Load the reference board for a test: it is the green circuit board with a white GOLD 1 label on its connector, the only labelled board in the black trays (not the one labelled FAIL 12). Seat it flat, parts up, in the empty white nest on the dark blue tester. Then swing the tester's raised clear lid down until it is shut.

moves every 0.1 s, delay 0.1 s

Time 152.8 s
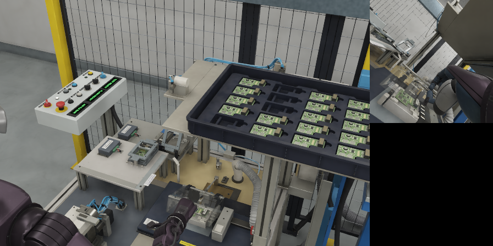C534 R503767502526577558532436570000t515530591i516544592m506538552r492536547l481535543e471744395

R495531492
R497524495501500500500
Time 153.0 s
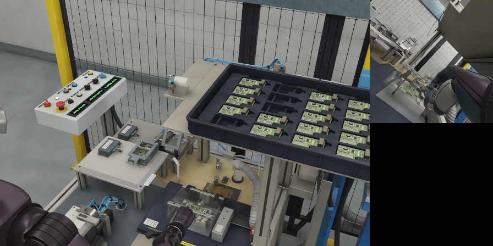C534 R502773501527576559531435570000t515530591i516544592m506538552r492536547l481535543e466747394

R497518497
R498512498
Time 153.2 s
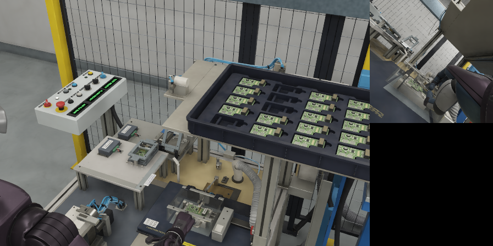C534 R502777500527576559531435569000t515529591i516544592m506538552r492536547l481535543e464749395

R498508499
R499505499
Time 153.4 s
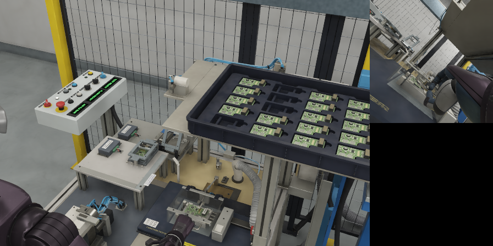C534 R502779500527576559531435569000t515529591i516544592m506538552r492536547l481535543e463750395

R499504500
R499504500500500499500
